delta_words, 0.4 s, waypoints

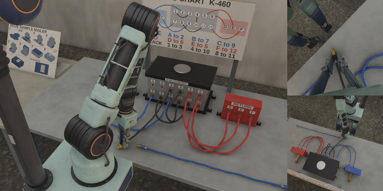R -91 907 841, -8 99 -6, -62 0 79, 16. Base. Camera 1782, 0 61 80, 100 0 0

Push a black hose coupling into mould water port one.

R right 5 up 96 away 11 cw 5 close 16 B500500500
